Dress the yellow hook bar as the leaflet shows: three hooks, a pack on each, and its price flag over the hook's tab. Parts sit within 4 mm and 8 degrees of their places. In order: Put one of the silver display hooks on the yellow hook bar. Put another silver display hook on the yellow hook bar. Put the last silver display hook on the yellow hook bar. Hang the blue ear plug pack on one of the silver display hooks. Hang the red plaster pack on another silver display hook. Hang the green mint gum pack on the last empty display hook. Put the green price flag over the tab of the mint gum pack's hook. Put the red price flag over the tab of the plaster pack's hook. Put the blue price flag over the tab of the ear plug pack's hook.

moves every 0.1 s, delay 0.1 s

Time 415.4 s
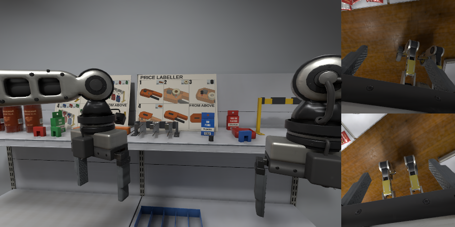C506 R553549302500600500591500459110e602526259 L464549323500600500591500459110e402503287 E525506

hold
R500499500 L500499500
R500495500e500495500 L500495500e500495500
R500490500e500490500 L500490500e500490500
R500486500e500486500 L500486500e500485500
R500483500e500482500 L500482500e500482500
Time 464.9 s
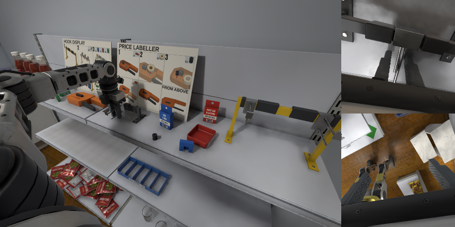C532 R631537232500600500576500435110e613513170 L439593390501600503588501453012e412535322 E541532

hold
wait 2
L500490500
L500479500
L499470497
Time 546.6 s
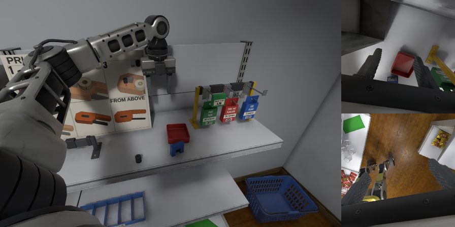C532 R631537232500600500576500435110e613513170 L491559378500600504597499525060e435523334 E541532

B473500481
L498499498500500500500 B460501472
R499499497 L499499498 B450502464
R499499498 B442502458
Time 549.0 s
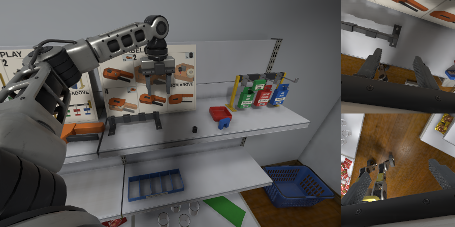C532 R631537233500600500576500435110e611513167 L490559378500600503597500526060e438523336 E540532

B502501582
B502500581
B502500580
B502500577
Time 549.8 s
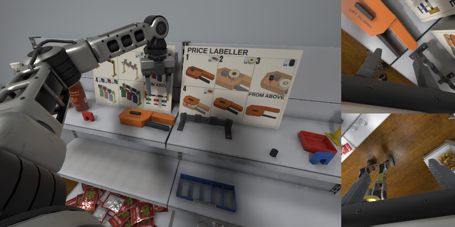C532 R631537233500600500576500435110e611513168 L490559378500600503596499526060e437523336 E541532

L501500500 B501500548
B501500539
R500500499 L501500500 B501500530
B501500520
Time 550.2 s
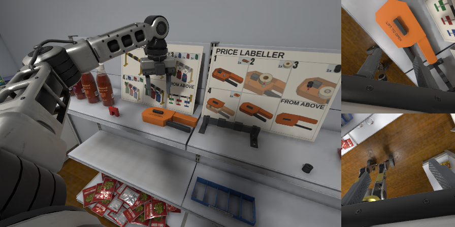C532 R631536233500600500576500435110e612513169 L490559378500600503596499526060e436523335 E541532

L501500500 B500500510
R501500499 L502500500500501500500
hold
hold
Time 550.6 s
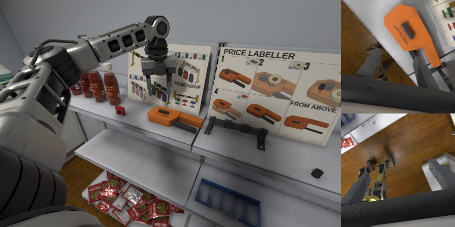C532 R631537232500600500576500435110e613513170 L491559378500600503597499526060e435523335 E541532

hold
hold
hold
L490504505500504500500
L478509510500509500500
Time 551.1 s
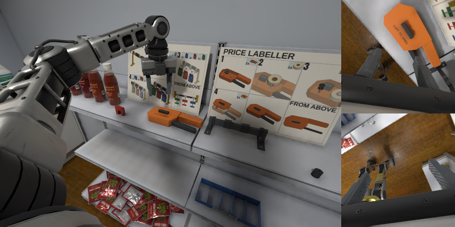C532 R631537232500600500576500435110e613513170 L491559379500600503597499525060e435523335 E541532

L464512515499514500500
L456513517499517500500
L453515518499519500500
L453516518499519501500
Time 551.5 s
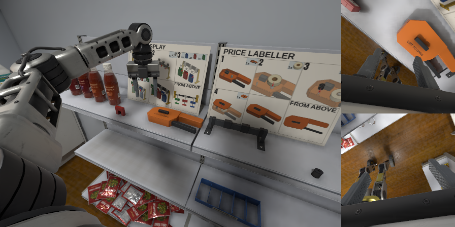C532 R631536232500600500576500435110e613513170 L475564385501600502600499504060e429526332 E541532

L453517516500519501500
L454518514500519501500
L455516515499519500500
L458514518499518500500
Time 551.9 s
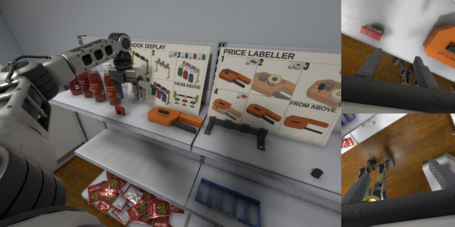C532 R631536232500600500576500435110e613513170 L455572392500600501597500475060e422530329 E541532

L467511515500514501500
L478508510500510501500
L489504505
L497501502
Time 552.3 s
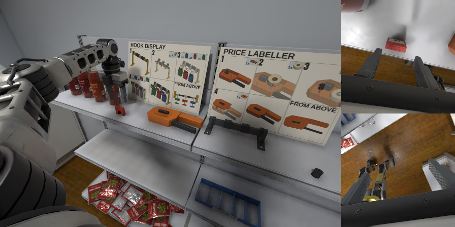C532 R631537232500600500576500435110e613513170 L442576397500600500591500458060e421531329 E541532

hold
hold
hold
L499507501500501500500
L498515501e499499499
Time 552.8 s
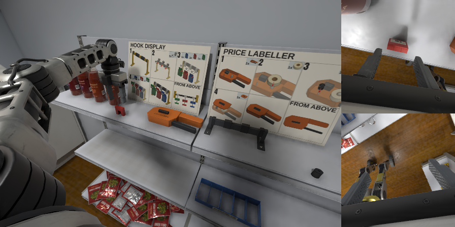C532 R631537232500600500576500435110e613513170 L442576397500600500591500458060e422531329 E541532

L498522501
L499523501
L499521500
L500516500
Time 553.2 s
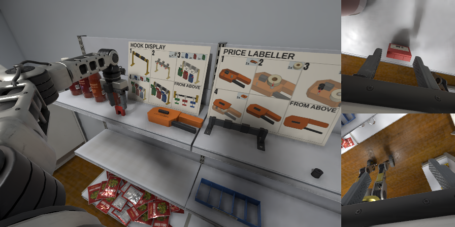C532 R631537232500600500576500435110e613513170 L441585398500600500590500457060e421532329 E541532

L501510500
hold
L500501500
L500500500500500500480
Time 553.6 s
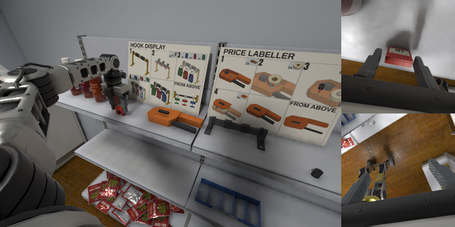C532 R631537232500600500576500435110e613513170 L441589398500600500590500457060e421533329 E541532

hold
L500500500
hold
hold
L500500500500500500493
L500500500500500500504
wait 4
L499488499
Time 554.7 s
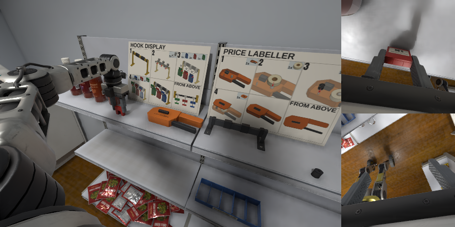C532 R631537232500600500576500435110e613513170 L441589398500600500590500457046e421533329 E541532

L500475499501501500500
L507466496501508500500
L515464493501518501500
L524468489502529502500
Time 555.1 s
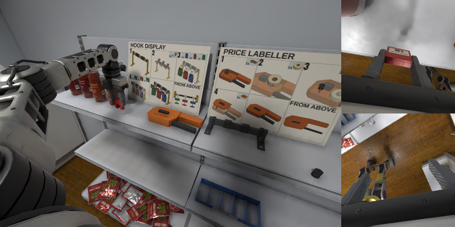C532 R631537232500600500576500435110e613513170 L443578397500600501586500450046e420532328 E541532

L529474485503537502500
L531478484503541502500
L532479485503542502500
L535480485503542502500
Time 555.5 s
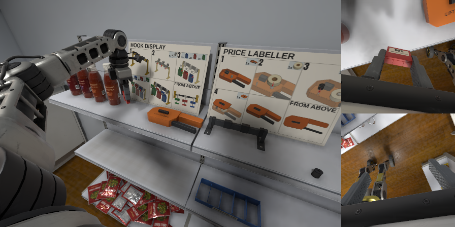C532 R631537232500600500576500435110e613513170 L455567391499600506547506412046e420530327 E541532

L536480484503541502500e505492502
L536479484503541502500e507490503
L535478485503541501500
L536479484503542499500
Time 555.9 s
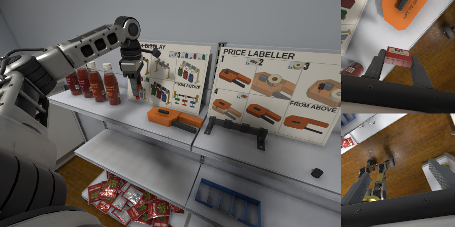C532 R631536232500600500576500435110e613513170 L471558384501599512487512402046e422527329 E541532

L536479483503542498500
L536479482503541497500
L536479483502541497500
L536479483502542497500e514490505
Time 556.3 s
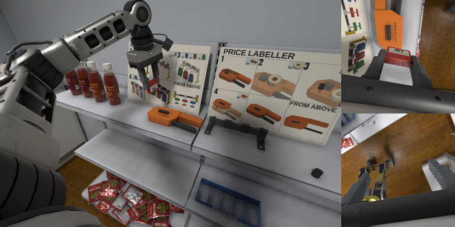C532 R631536232500600500576500435110e613513170 L486549377512599512433517428046e426524331 E541532

L536479483502542497500e518488506
L536478483503541497500e520488506
L534479484502539497500e522490506
L527483487502532497500e519492505
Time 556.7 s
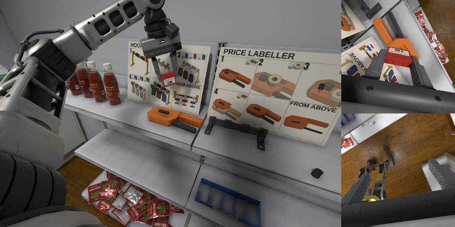C532 R631536232500600500576500435110e613513170 L501540369521598505404522481046e434520333 E541532

L518490490501524498500e513495503
L509495495501513499500
hold
L500500500
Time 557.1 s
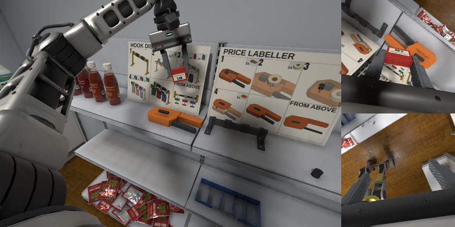C532 R631537232500600500576500435110e613513170 L508536366524597500403524510046e440517335 E541532

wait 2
B500500496
B500500489
B500500481
B500500473
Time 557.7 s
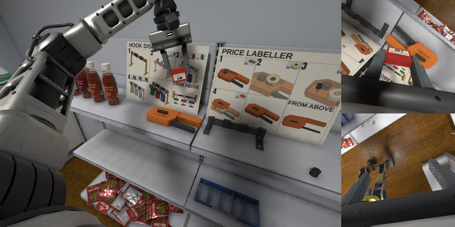C532 R631536232500600500576500435110e613513170 L508536366524597500403524509046e440517335 E541532

R500500499 L501500500 B500500465
B500500458
B500500451
R501500499 L501499499500501500500 B500500445
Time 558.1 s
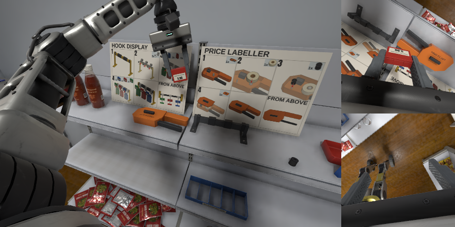C532 R631536232500600500576500435110e613513170 L508536366524597500403524509046e440517335 E541532

B500500439
B500500433
L500500500 B500500428
B500500425
